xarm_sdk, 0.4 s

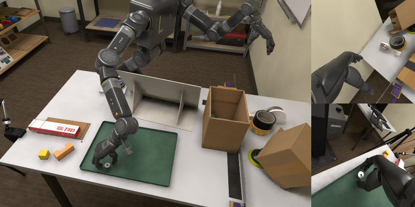R 297 -787 36, 1 0 -100, -62 -78 0, 37, tips 15 21 124, 23 73 125, 6 73 125, -10 40 65, -21 39 59. L 621 82 305, 0 0 -100, -100 0 0, 96, tips 15 12 123, 21 -106 124, 4 -106 125, -13 -107 122, -28 -104 102. Base. Camera 746 -1114 871, -40 62 -67, 83 56 2
right.set_servo_cartesian([297.2, -786.9, 36.3, -179.8, -0.2, -38.3])
right.set_gripper_position(330)
right.move_thumb(15.4, 20.7, 124.2)
right.move_index(23.4, 72.8, 125.2)
right.move_middle(6.3, 73.1, 125.0)
right.move_ring(-9.7, 39.9, 65.4)
right.move_little(-21.0, 39.2, 59.3)
left.set_servo_cartesian([620.9, 82.1, 305.1, 179.9, 0.0, -89.9])
left.set_gripper_position(850)
left.move_thumb(15.0, 12.0, 123.1)
left.move_index(21.1, -105.7, 124.2)
left.move_middle(4.0, -106.2, 125.3)
left.move_ring(-12.5, -106.9, 121.5)
left.move_little(-28.1, -104.4, 102.2)
base.move(0.0, 0.0, 0.0)

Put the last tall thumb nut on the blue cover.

right.set_servo_cartesian([297.1, -787.5, 29.9, -179.8, -0.2, -38.3])
right.set_gripper_position(319)
right.move_thumb(15.3, 21.1, 124.1)
right.move_index(23.9, 72.6, 125.2)
right.move_middle(6.3, 71.3, 124.9)
right.move_ring(-9.7, 39.9, 66.7)
right.move_little(-20.7, 39.3, 59.5)
left.set_servo_cartesian([620.9, 82.3, 305.0, 179.9, 0.0, -89.9])
base.move(-0.1, 0.0, 0.0)
